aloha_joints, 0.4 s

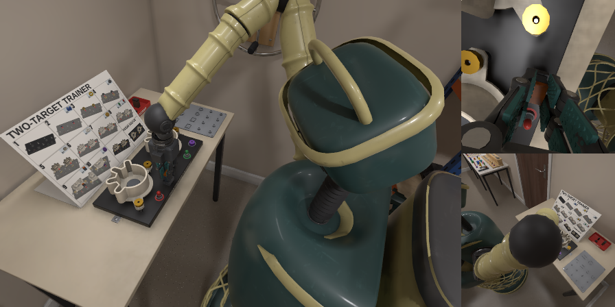R joints 149 22 38 130 -51 -48 144, 521 -69 75, 0 0 -100, -98 -22 0, 17. Torso joints 420. Base. Camera 101 324 737, 31 -64 -70, -85 -51 9
[2.602, 0.385, 0.659, 2.277, -0.882, -0.830, 2.506, 0.15, 0.420, 0.000, 0.000, 0.000]

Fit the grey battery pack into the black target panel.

[2.597, 0.378, 0.653, 2.280, -0.888, -0.817, 2.511, 0.00, 0.420, 0.000, 0.000, 0.000]
